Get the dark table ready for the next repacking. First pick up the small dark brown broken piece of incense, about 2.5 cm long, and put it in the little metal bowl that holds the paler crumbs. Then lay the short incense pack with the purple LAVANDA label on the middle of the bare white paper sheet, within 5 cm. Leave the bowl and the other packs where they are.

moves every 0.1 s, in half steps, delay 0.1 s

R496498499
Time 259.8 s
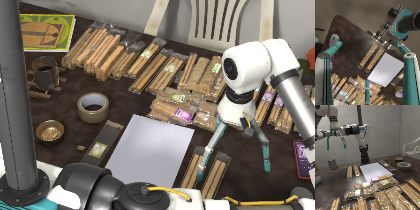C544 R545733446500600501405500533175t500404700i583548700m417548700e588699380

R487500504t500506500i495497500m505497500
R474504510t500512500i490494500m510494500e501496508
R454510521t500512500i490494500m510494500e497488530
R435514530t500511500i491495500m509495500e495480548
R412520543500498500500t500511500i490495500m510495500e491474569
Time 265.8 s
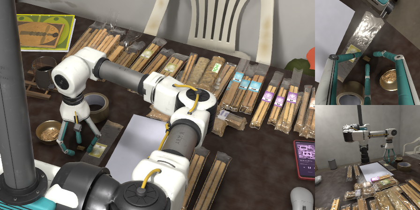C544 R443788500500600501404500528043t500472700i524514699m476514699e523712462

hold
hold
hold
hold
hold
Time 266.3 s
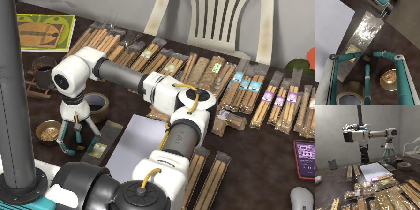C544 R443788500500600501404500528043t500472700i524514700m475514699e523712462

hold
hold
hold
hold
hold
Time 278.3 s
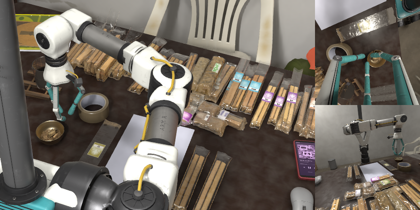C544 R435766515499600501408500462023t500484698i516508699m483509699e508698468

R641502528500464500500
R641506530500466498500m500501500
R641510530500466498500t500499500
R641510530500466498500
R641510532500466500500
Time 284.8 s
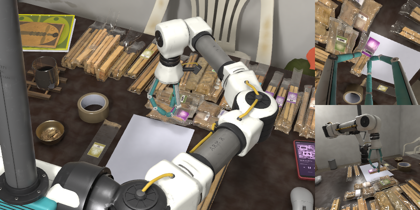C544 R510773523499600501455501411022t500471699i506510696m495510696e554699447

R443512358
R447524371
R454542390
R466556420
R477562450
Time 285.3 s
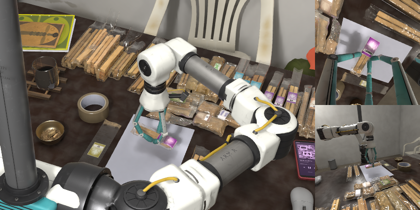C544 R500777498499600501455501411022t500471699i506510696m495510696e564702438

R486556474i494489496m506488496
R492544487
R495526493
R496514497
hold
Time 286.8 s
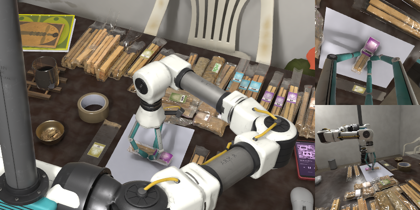C544 R498785493498600500455499411027t500468699i508512696m493512696e564707436

R497406495i520507503m480507503
R497398495t500495500i518505503m481505503e506448503
R496400497t500501500i510502501
R498412500t500503500i505500501m495501501
R498428500t500504500
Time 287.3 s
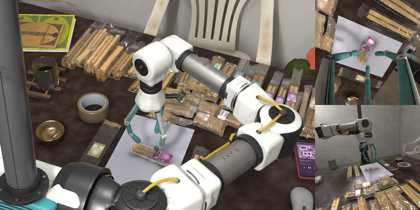C544 R498768493498600501455500411059t500461699i529518699m471518699e565699436

R496454499m498500500
hold
R496490499
hold
R498496498
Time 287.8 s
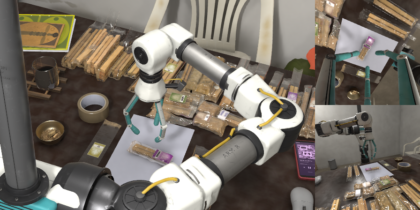C544 R498761493498600500455499411059t500464699i531518700m469518699e565695437

hold
hold
hold
hold
hold
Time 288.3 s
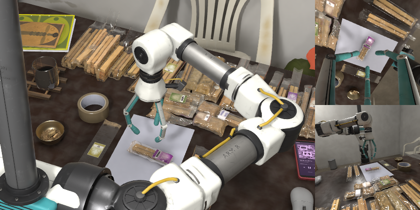C544 R498761493498600500455499411059t500464699i531518700m469518699e565695437

hold
hold
hold
hold
hold
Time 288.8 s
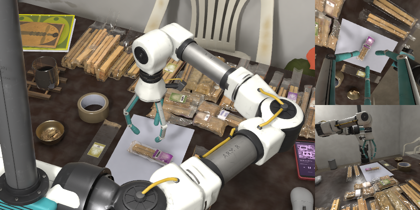C544 R498761493498600500455499411059t500464699i531518700m469518699e565695437

hold
hold
hold
hold
hold
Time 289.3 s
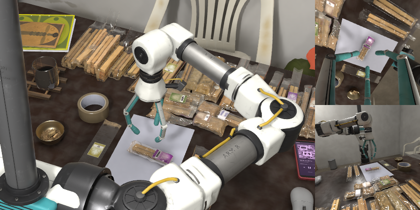C544 R498761493498600500455499411059t500464699i531518700m469518699e565695437

done
